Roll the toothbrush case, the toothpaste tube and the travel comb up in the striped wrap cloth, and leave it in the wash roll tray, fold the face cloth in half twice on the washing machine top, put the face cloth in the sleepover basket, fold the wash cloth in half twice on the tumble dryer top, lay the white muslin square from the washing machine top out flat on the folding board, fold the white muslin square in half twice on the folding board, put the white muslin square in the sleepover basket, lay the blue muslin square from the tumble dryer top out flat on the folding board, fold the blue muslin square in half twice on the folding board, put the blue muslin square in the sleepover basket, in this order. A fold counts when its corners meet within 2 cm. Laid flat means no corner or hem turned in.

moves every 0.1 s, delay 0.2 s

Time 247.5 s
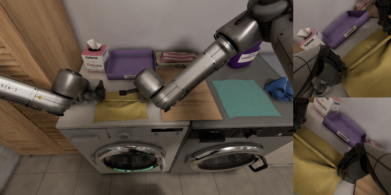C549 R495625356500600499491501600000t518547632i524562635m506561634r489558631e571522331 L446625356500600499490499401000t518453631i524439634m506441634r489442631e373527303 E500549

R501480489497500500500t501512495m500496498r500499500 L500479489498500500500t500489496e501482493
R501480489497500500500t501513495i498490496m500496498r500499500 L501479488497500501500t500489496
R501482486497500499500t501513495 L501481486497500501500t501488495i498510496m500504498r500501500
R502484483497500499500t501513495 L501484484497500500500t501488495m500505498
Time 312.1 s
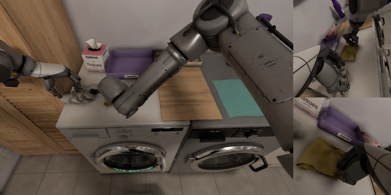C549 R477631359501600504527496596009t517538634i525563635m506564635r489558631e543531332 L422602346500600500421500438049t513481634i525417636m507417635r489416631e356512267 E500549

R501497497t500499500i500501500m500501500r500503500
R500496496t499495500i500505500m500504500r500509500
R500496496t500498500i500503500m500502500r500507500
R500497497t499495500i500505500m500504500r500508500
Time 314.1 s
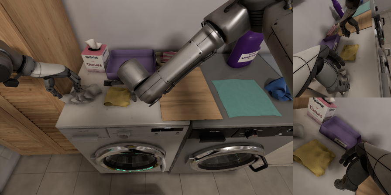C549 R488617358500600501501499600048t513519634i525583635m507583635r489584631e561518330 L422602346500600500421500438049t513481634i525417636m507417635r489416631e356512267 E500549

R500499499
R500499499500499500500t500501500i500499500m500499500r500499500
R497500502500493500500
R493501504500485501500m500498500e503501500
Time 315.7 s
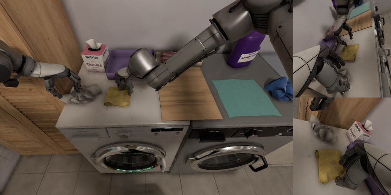C549 R475619365500600500429500571036t515526634i525578635m506578635r489579631e566519330 L422602346500600500421500438049t513481634i525417636m507417635r489416631e356512267 E500549

R493503504500481501500t500502500i500499500m500499500
R495505502500481501500t499496501
R496506501500481501500
R496506500501481500500
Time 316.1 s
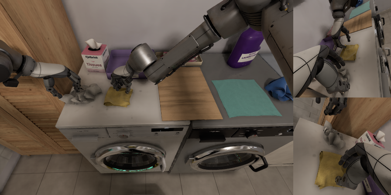C549 R471620367500600500412500548033t515528634i525576635m506576635r489578631e561517330 L422602346500600500421500438049t513481634i525417636m507417635r489416631e356512266 E500549

R496506501501481500500
R496506501500481500500
R496507501499481501500
R497506500500483501500
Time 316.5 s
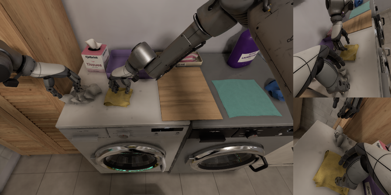C549 R469623368500600501402499521035t514525634i525576635m506576635r489578631e553516330 L422602346500600500421500438049t513481634i525417636m507417635r489416631e356512266 E500549

R499504500500489500500
hold
hold
hold
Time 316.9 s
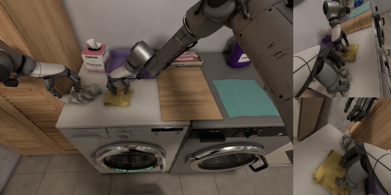C549 R468626368499600500400499501035t514525634i525576635m506576635r489578631e546518329 L422602346500600500421500438049t513481634i525417636m507417635r489416631e356512266 E500549

hold
R501503498
R502507498
R503509499
R503509499501500500500
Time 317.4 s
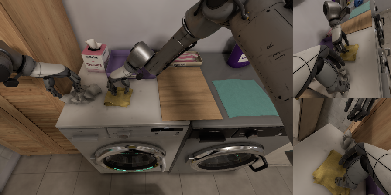C549 R468627368499600500400499501035t514525634i525576635m506576635r489578631e545519330 L422602346500600500421500438049t513481634i525417636m507417635r489416631e356512266 E500549

hold
hold
hold
hold
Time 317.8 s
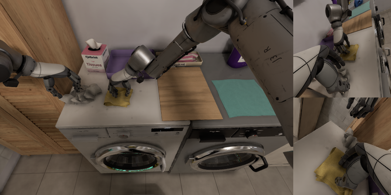C549 R468630368499600501400499501035t514525634i525576635m506576635r489578631e546522330 L422602346500600500421500438049t513481634i525417636m507417635r489416631e356512266 E500549

R501501499
R501503499
R501504499
R501503499
R501503499
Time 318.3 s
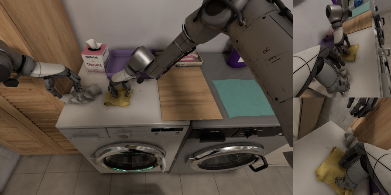C549 R468631368499600500400499501035t514525634i525576635m506576635r489578631e546523331 L422602346500600500421500438049t513481634i525417636m507417635r489416631e356512266 E500549

R501503499t500499500
hold
R501502499m500501500
hold
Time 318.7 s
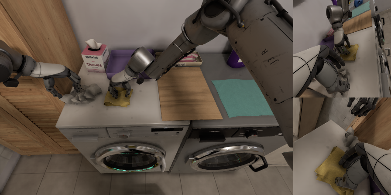C549 R468632369500600501400500501035t514525634i525576635m506576635r489578631e546523331 L422602346500600500421500438049t513481634i525417636m507417635r489416631e356512267 E500549

Ri500501501
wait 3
Ri500499500r500497500
R503502499500500499500t500506499i500496499m500499500r500494500
R504502499t501512497i499493498m500497499r500494500
R504502499t501517496i499490498m500495499
